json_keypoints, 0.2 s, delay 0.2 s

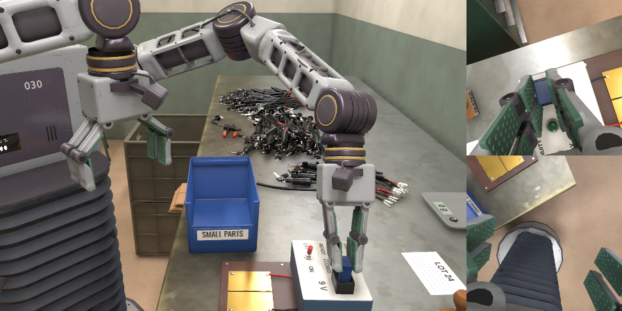R 507 21 266, 0 0 -100, 0 -100 0, 112. L 753 254 125, 29 -29 -91, -71 -70 0, 17. Camera 1010 -239 521, -66 64 -39, 69 72 0
{"right": {"points": [507.2, 20.8, 385.8, 507.1, 86.6, 265.8, 507.0, -45.3, 265.9]}, "left": {"points": [718.4, 288.8, 234.2, 740.5, 240.7, 125.0, 766.5, 266.4, 125.1]}}

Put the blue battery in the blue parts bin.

{"right": {"points": [506.9, 20.7, 386.0, 506.9, 86.7, 266.0, 506.8, -45.3, 266.0]}, "left": {"points": [718.3, 289.1, 243.6, 743.4, 244.0, 134.4, 763.4, 263.6, 134.5]}}
